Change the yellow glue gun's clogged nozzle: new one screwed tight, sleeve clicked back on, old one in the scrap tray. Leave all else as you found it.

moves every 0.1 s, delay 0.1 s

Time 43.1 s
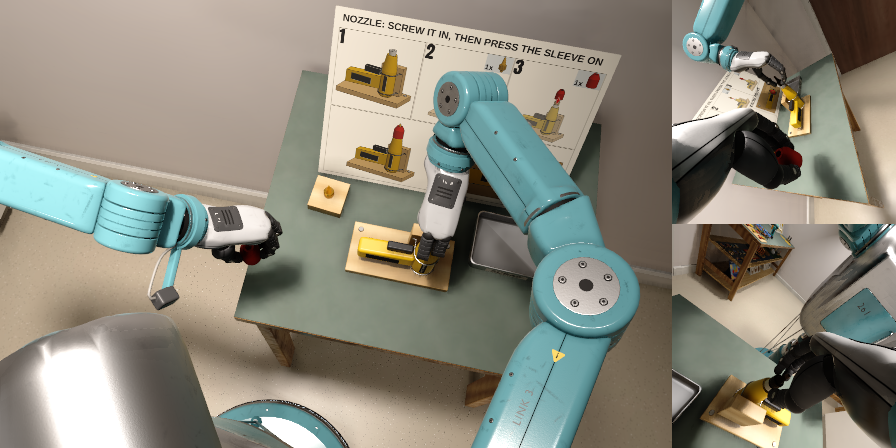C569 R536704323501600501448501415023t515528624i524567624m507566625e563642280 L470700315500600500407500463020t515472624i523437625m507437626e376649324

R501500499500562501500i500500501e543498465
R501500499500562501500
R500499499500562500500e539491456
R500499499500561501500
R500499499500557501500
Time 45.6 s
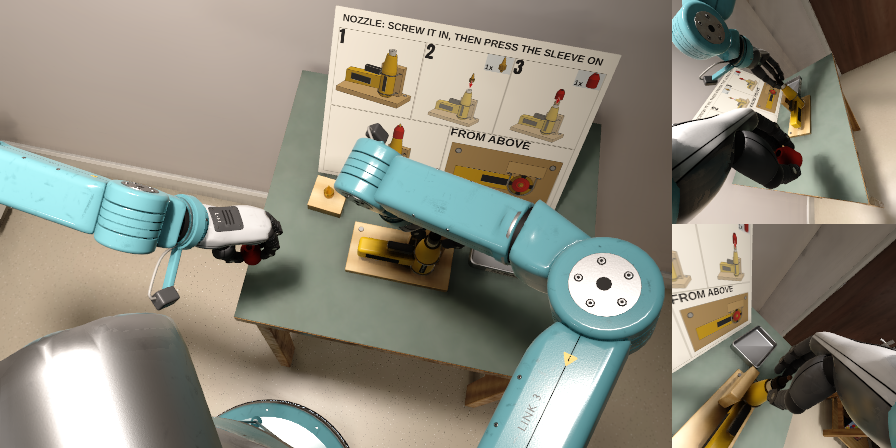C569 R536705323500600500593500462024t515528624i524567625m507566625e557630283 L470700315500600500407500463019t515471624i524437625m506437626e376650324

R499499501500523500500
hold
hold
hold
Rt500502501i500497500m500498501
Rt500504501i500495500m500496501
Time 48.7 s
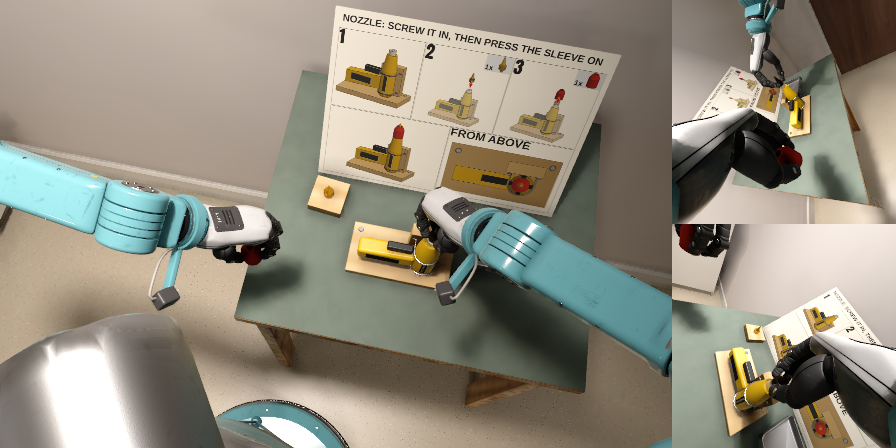C569 R536704323500600499454501589009t516534624i524558625m506558625e585621251 L470700315500600500407500463019t515471624i524437625m506437626e376650324

R501499502501475500500t499517494i498493497m500494498
R500499502500473500500
R500499502500466500500
R500499501500460501500
R500499501500454501500
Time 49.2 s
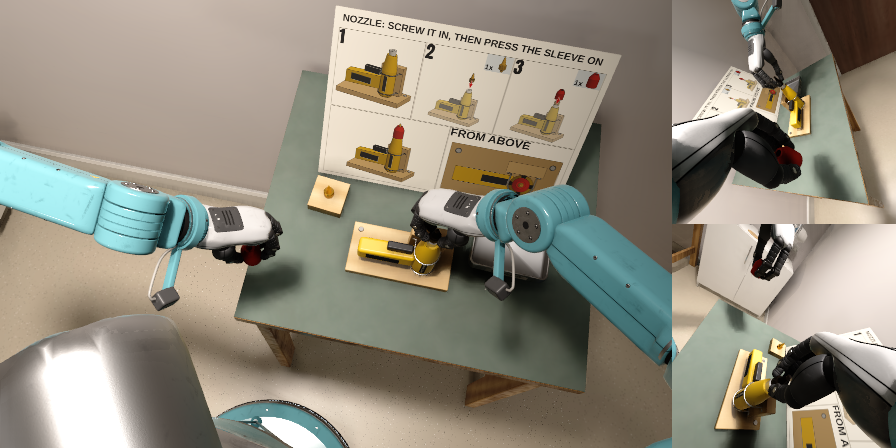C569 R536704323500600500412500547009t517534624i524558625m506558625e587635252 L470700315500600500407500463019t515471624i524437625m506437626e376650324

R500499502499447500500e480517536
R500499502500442500500
R499499501500440500500t497516494i498492497e465508546
R499499501500440500500
R499499501499440499500
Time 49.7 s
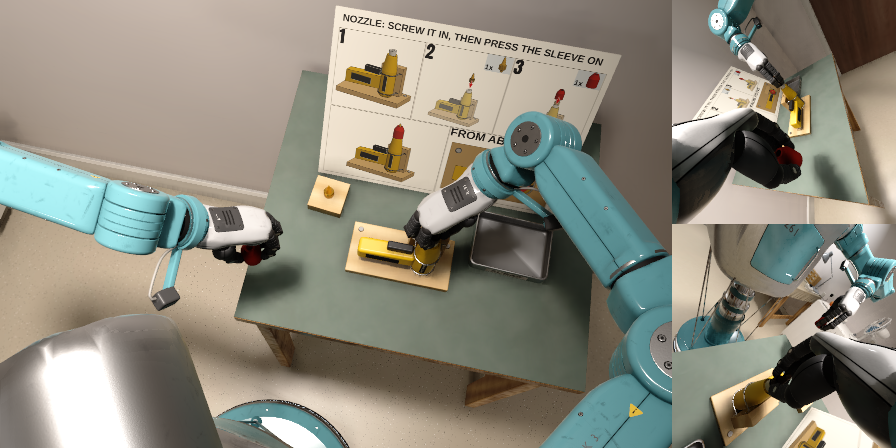C569 R536704323499600501413500451009t516535624i524559625m506559625e573641272 L470700315500600500407500463019t515471624i524437625m506437626e376650324

R499499501499440499500e456500536
R499499500500440499500
R499499500500439499500
R499499500500439498500e475493515
R499499500499450498500
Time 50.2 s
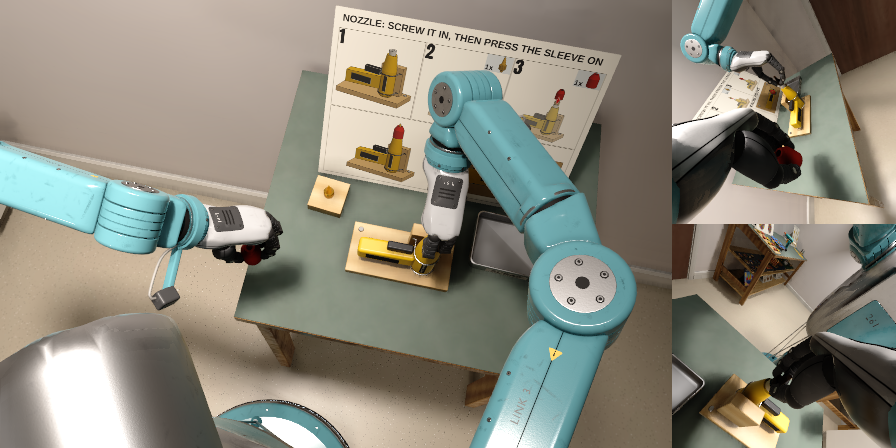C569 R536704323499600501490501400009t515535624i524559625m506559625e558641283 L470700315500600500407500463019t515471624i524437625m506437626e376650324

R499499500499473498500
R500499500
hold
Rt498513496i498493498m500494497
Rt498508498i499495499m500496498
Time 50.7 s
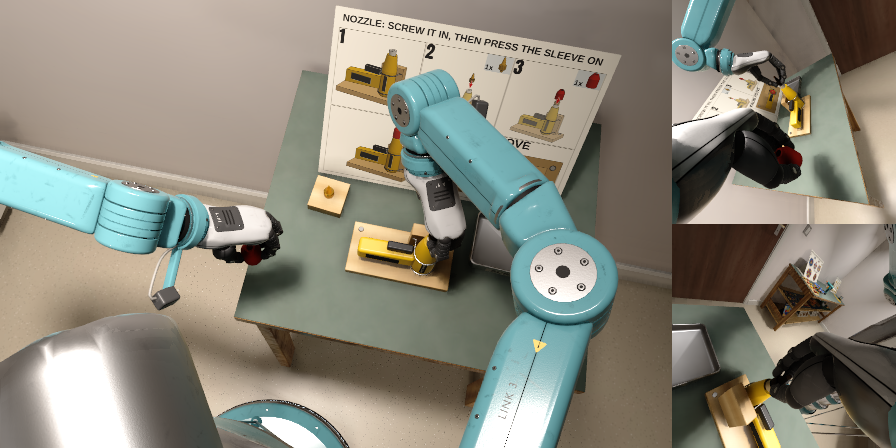C569 R536704323500600500524500403009t515535624i524559625m506559626e554639285 L470700315500600500407500463019t515471624i524437625m506437626e376650324

R500499500500501500500t499503499i500498499m500498499
R500499500500502500500t501500500i500500499m500500501
R500499500500504500500t501499500i500501500m500501500 Lt502481494i498511496m500509496
R500499500500506500500t500499500i500502500m500502500
R500500500500513500500t500498499i500502500m500502499
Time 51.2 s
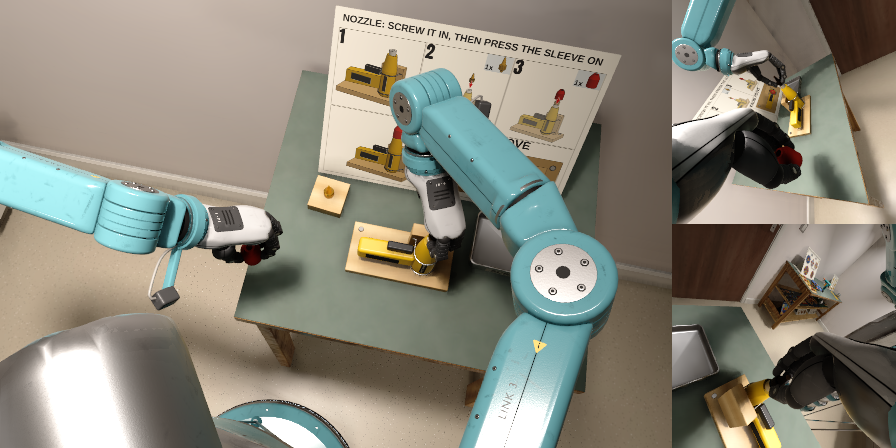C569 R536704323500600500520500402013t515533624i524561625m506561626e554639285 L470700315500600500407500463019t515471624i524437625m506437625e376650324

R500500500500522500500t500495500i500505500m500505500
R500501499500537500500t500495500i499505500m500505500e511503494
R500500499500551500500m500503499
R501500500500560500500m500501499
R501500500500562500500e538501473
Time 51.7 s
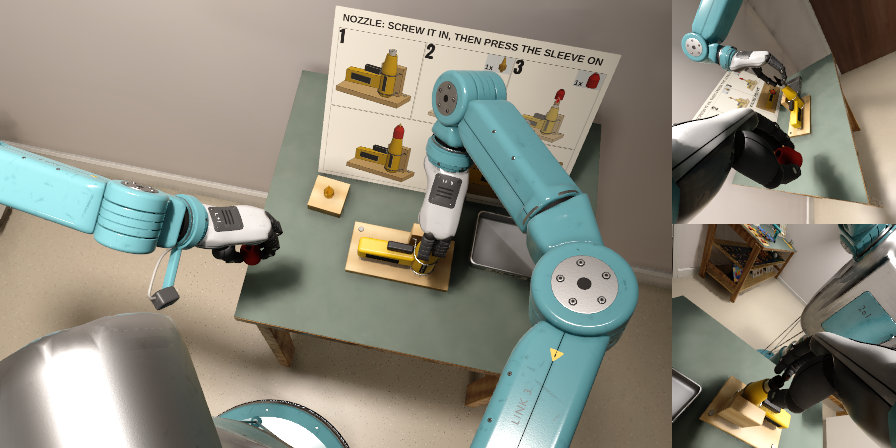C569 R536704323501600500460500408023t515528624i524566625m506566625e559641283 L470700315500600500407500463019t515471624i524437625m506438625e376650324

R501500500500562500500
R500499500500562501500e543494458
R500500499501562501500
R501500499501561501500e536488452
R500500499501558501500
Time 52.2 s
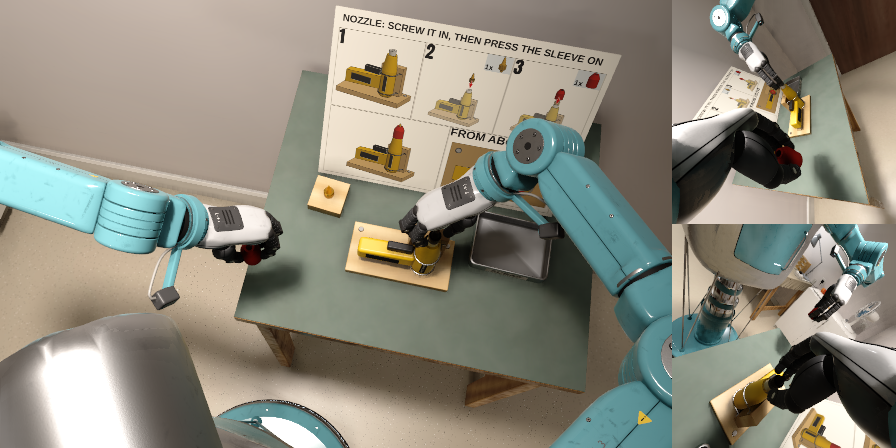C569 R536704323501600500400501495024t515528624i524567625m506567625e579640265 L470700315500600500407500463019t515471624i524437625m506438625e376650324

R500499500501553501500
R499500499501546501500e510477476
R499500499501537501500
R499499500500530501500
R499500500500527500500
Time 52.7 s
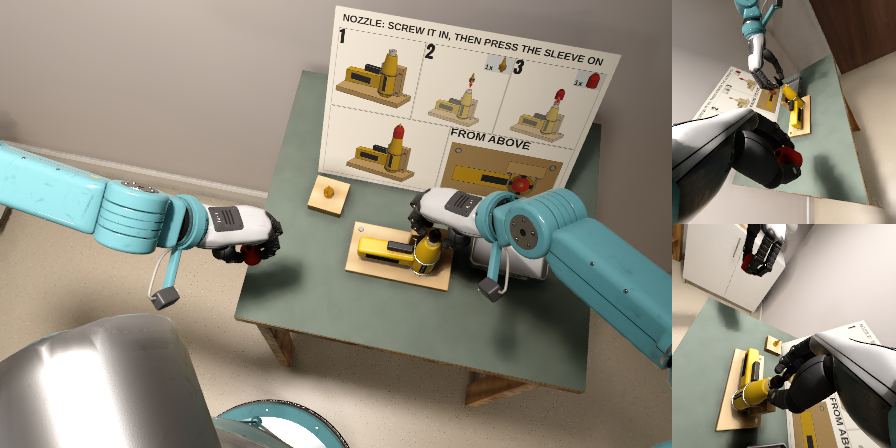C569 R536704323500600500429500570024t515528624i524567625m506567625e587630250 L470700315500600500407500463019t515471624i524437625m506438625e376649324

R500500499500527500500e496483499
R499500498500528501500e502501496
R500500500500531501500e508520495
R500499501500532500500e507528499 Le500499500
R501499502500535500500e504529503
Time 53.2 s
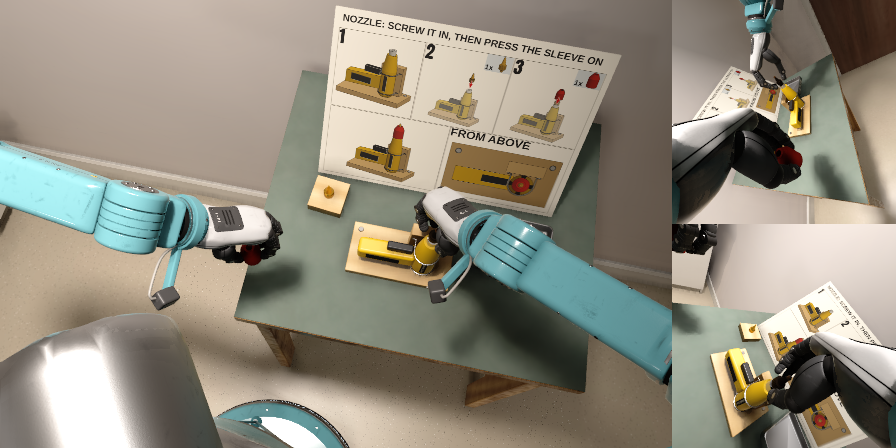C569 R536704323500600499477501597024t515528624i524567625m506567625e588630249 L470700315500600500407500463019t515471624i524437625m506438625e376650324

R501500501500545499500
R500500501501555499500
R499500501501561500500
R500500501500562500500e468504547
R500500500500562499500e464501546
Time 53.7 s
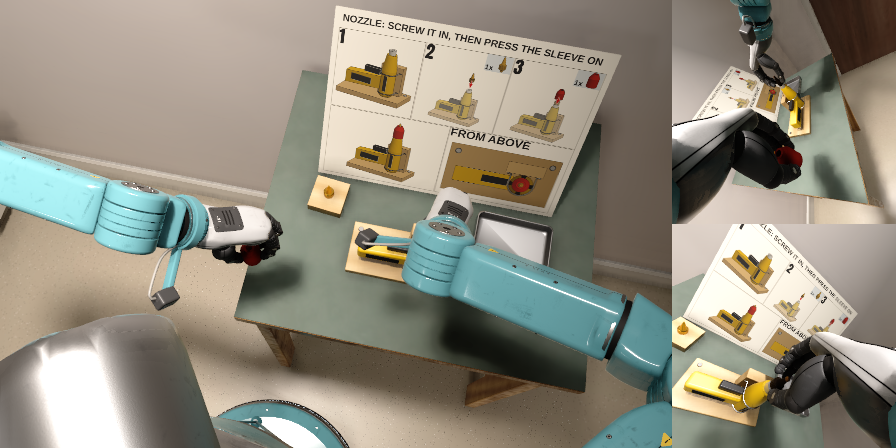C569 R536704323499600500566501575024t515528624i524567625m506567625e579636264 L470700315500600500407500463019t515471624i524437625m506438625e376649324

R500500500499562499500e461501542
R499501499499562499500e458489537
R499500499499562499500e457478531
R500499500499562499500e459478525
R500499500499558500500e466484518
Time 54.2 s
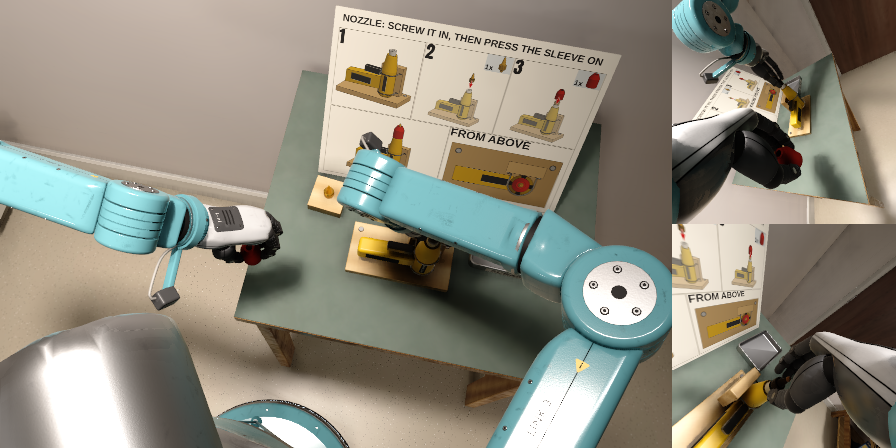C569 R536704323500600500599500486024t515528624i524567625m506567625e563633279 L470700315500600500407500463019t515471624i524437625m506438625e376649324

R500499500500538500500
hold
R500500500
hold
hold
R500500500500500500500
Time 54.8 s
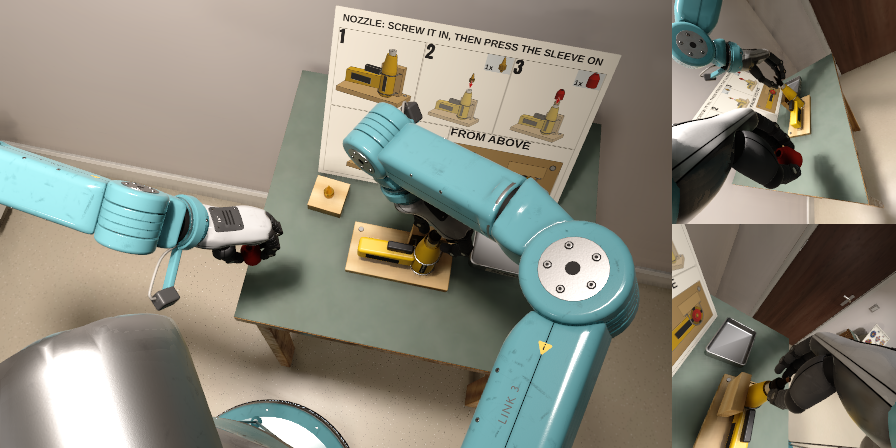C569 R536704323500600500583500444024t515528624i524567625m506567625e554629284 L470700315500600500407500463019t515471624i524437625m506438625e376649324

Rt500502500i500498500m500498500
Rt500504500i500496500m500496500
Rt500504500
Rt500504500i500496500m500496500
Rt500499500i500496500m500496500
Ri500496500m500496500
Ri500496500m500496500
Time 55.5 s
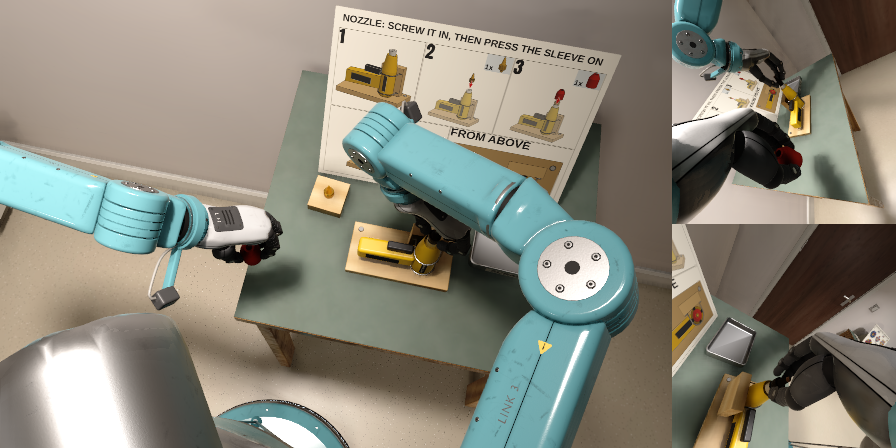C569 R536704323500600500583500444015t515531624i524561625m506561625e554629284 L470700315500600500407500463019t515471624i524437625m506438625e376649324

Ri500495500m500498500
R499500500500496500500i500495500m500501500
R499500500500476500500i500495500e503489496
R499500500500455500500t501504499i500498499m500498499
R499500500500443500500t501509498i499496498m500494498
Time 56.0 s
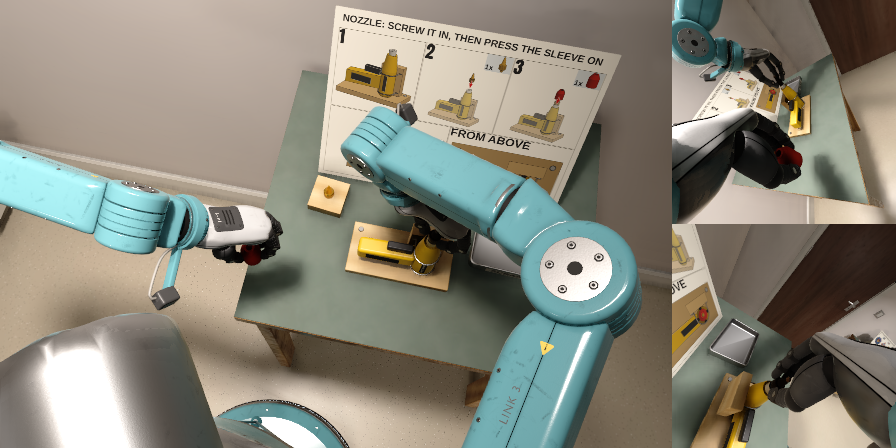C569 R537704323500600500593500464013t515530624i524556626m506560625e556626282 L470700315500600500407500463019t515471624i524437625m506438625e376649324

R500500500500441500500t501515496i498494497m500492497e523483480
R500499500500441500500t501516496i498492497m500492497
R500499500500441500500t501516495i498492497
R500499499500441501500t500515495e540501463
R500499499500441501500m499492497e546516456
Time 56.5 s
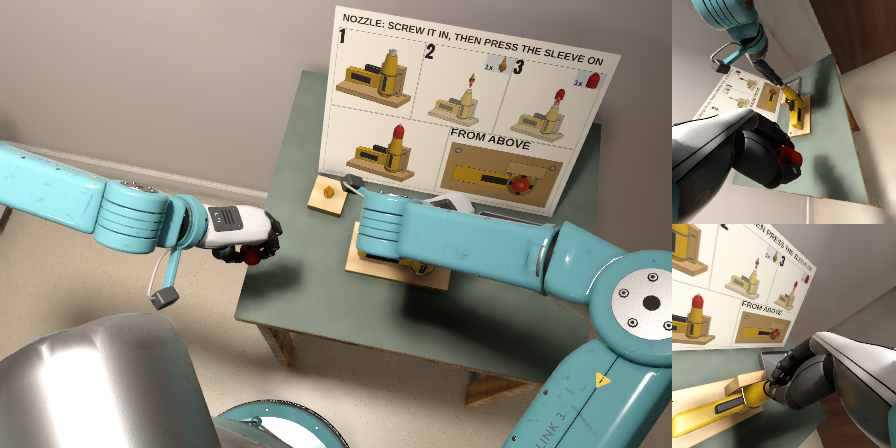C569 R536704323500600500577500564009t516533624i524556625m506558625e572621269 L470700315500600500407500463019t515471624i524437625m506438625e376649324

R500500500500440500500
R501500500500442500500
R501499500501450501500e518498468
R501500500500458501500
R501500500499462501500
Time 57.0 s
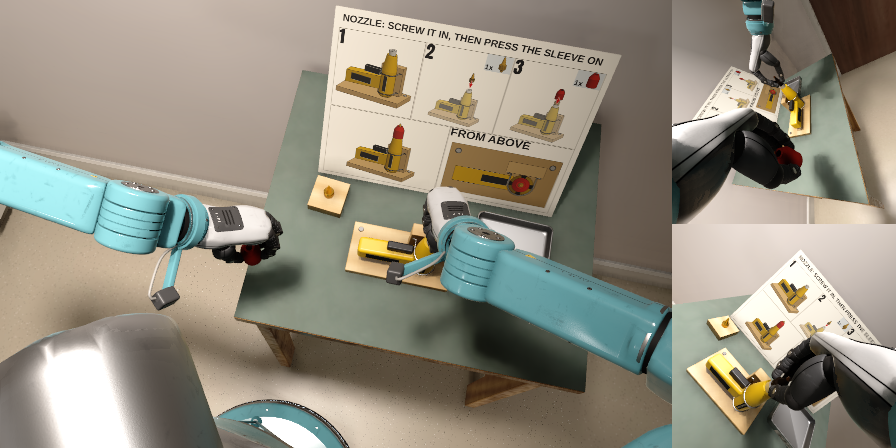C569 R536704323500600500496500600009t516533624i524556625m506558625e585624253 L470700315500600500407500463019t515471624i524437625m506438625e376650324

R501500500500467501500
R501500501501472500500e500500500
R501500501501474499500e508519496
R501500501500474500500e512533496
R501500501500471500500e509539498
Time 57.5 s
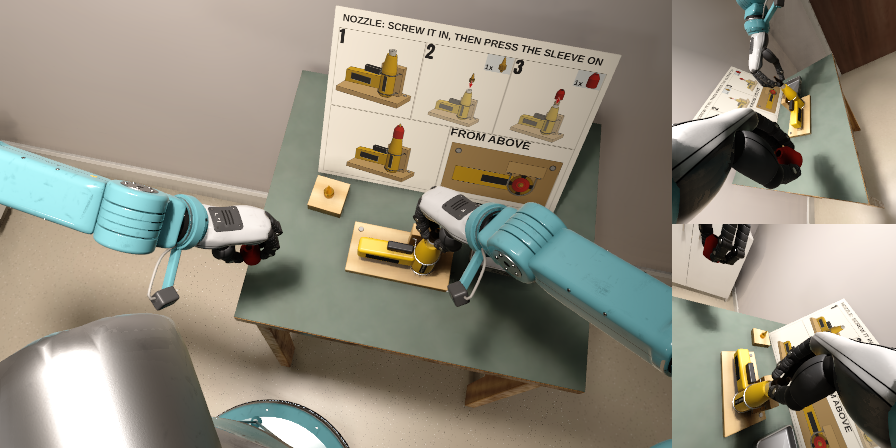C569 R536704323500600500443500582009t516533624i524555625m505557625e586623250 L470700315500600500407500463019t515471624i524437625m506438625e376649324

R501500501500464500500t498515495e504543505
R501500501500457500500
R501500501500451500500
R501500502500445500500
R501500502500441500500
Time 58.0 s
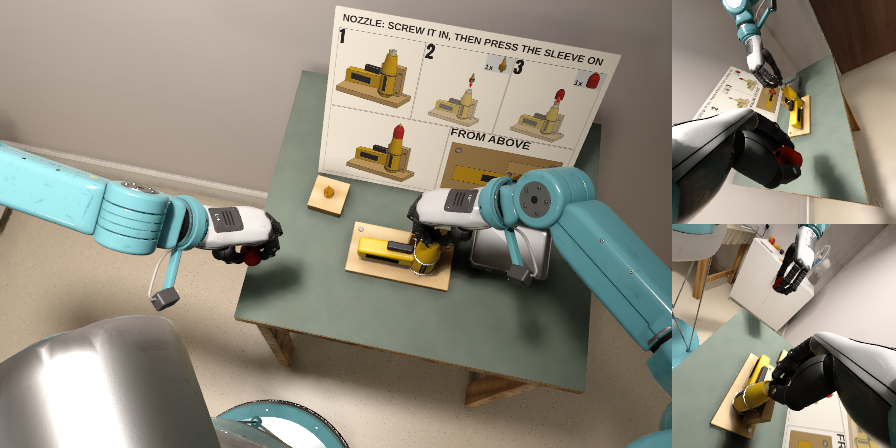C569 R536704323500600500404500529009t516532624i524556625m505557625e586641255 L470700315500600500407500463019t515471624i524437625m506438625e376649324

R501500502500440500500
R500500502500440499500e460501544
R500500502500440499500e457495541
R499500502500439499500t496514495
R499500502500439499500e461495528
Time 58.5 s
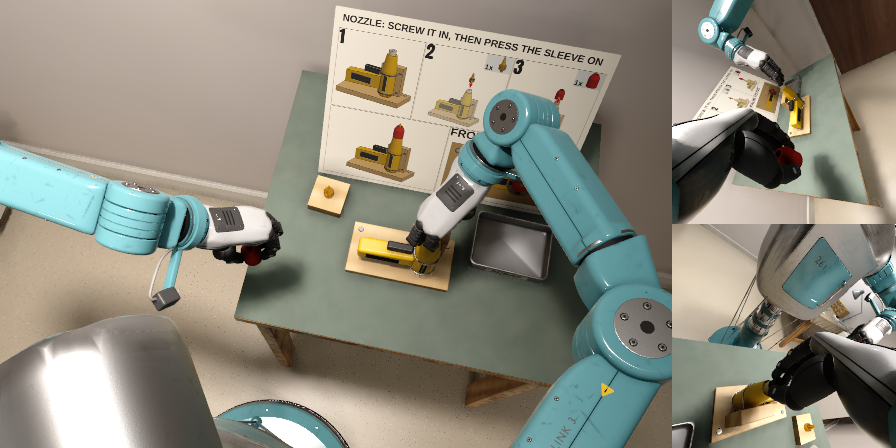C569 R536704322499600500428500431009t516533624i524556625m505557625e569644276 L470700315500600500407500463019t515471624i524437625m506438625e376649324

R499500502500440498500
R498500501500440498500e476491515
R498498501500454499500e485487509
R498494501500477499500
R498489501e496488502
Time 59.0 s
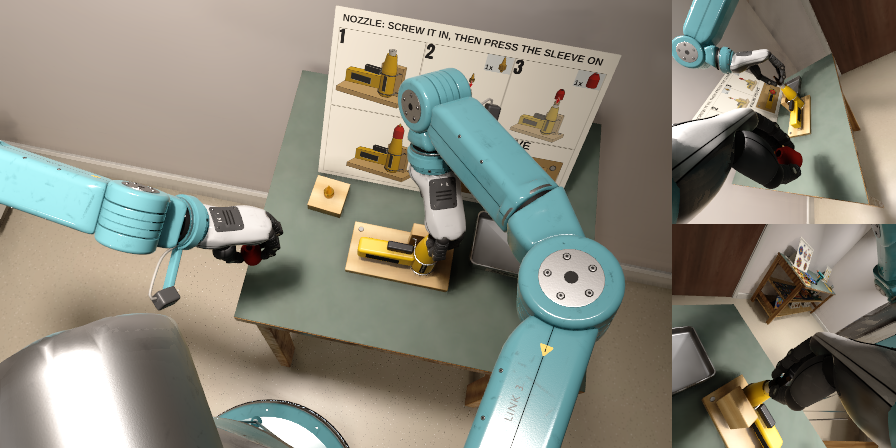C569 R536703323499600500519500402009t515533624i524556625m506558625e555640285 L470700315500600500407500463019t515471624i524437625m506438625e376649324

R499484500i498493497m500491495e498488501
R501482500t500509498i499496499m500493497e500488499
R501481500i500497499m500492496
R500485500
R500492500t502510497
